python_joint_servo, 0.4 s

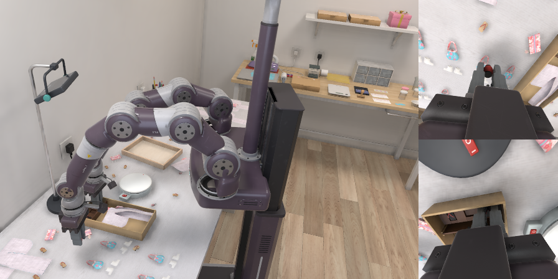R joints -18 69 23 55 0 33 34, 524 -41 26, 1 0 -100, -27 -96 0, 11. L joints 5 45 33 72 0 31 -9, 502 230 113, 0 0 -100, -7 -100 0, 18. Torso joints 755. Base. Camera 144 1023 986, -5 -86 -51, -100 1 7
right.servo_j([-0.310, 1.198, 0.397, 0.963, -0.004, 0.575, 0.587])
right.gripper.move(0.011)
left.servo_j([0.092, 0.778, 0.570, 1.259, 0.003, 0.535, -0.164])
left.gripper.move(0.018)
torso.move(0.755)
base.move(0.000, 0.000, 0.000)

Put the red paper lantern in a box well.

right.servo_j([-0.310, 1.203, 0.396, 0.959, -0.005, 0.577, 0.588])
right.gripper.move(0.026)
left.gripper.move(0.015)
